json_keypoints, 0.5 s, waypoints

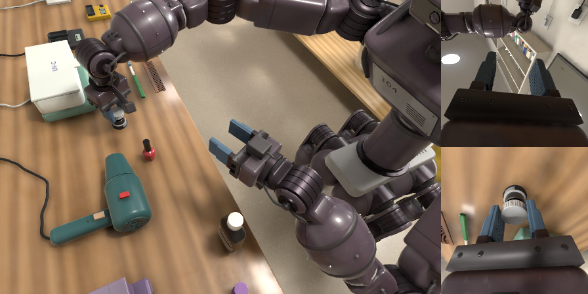R 902 -337 54, 0 0 -100, 87 50 0, 38. L 717 -49 193, 42 -91 0, 91 42 0, 54. Camera 898 238 633, -30 -50 -81, -90 43 7
{"right": {"points": [902.1, -337.3, 173.8, 877.0, -351.5, 53.8, 927.0, -322.9, 53.7]}, "left": {"points": [666.1, 59.5, 192.6, 750.4, -33.5, 192.7, 683.6, -64.8, 192.5]}}

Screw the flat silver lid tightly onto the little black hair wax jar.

{"right": {"points": [903.7, -334.2, 162.3, 894.1, -339.4, 42.3, 912.6, -328.8, 42.3]}, "left": {"points": [666.5, 59.4, 191.2, 750.8, -33.6, 191.1, 684.0, -64.9, 191.1]}}
